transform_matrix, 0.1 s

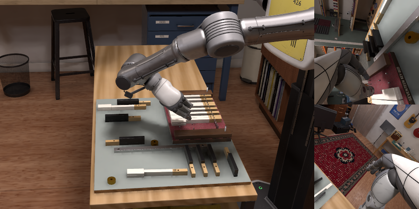R 596 -318 502, 0 0 -100, 100 0 0, 104, tips 9 -10 133, 25 112 135, 7 113 135, -11 113 131. L 498 20 86, -68 -10 -73, 17 -98 -3, 9, tips 16 -33 134, 16 -69 136, 7 -47 74, -11 -43 69. Camera 1038 1061 810, -33 -79 -51, -93 37 3
right matrix: -0.001 1.000 -0.002 0.596 1.000 0.001 0.002 -0.318 0.002 -0.002 -1.000 0.502; gripper: 0.104; thumb: 0.009 -0.010 0.133; index: 0.025 0.112 0.135; middle: 0.007 0.113 0.135; ring: -0.011 0.113 0.131
left matrix: 0.717 0.172 -0.676 0.498 0.146 -0.985 -0.096 0.020 -0.682 -0.030 -0.731 0.086; gripper: 0.009; thumb: 0.016 -0.033 0.134; index: 0.016 -0.069 0.136; middle: 0.007 -0.047 0.074; ring: -0.011 -0.043 0.069

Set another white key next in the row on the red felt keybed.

right matrix: -0.001 1.000 -0.001 0.595 1.000 0.001 0.001 -0.318 0.001 -0.001 -1.000 0.502
left matrix: 0.655 0.461 -0.599 0.518 0.357 -0.887 -0.292 0.042 -0.666 -0.022 -0.746 0.086; gripper: 0.008; index: 0.016 -0.068 0.136; middle: 0.006 -0.047 0.076; ring: -0.011 -0.043 0.071
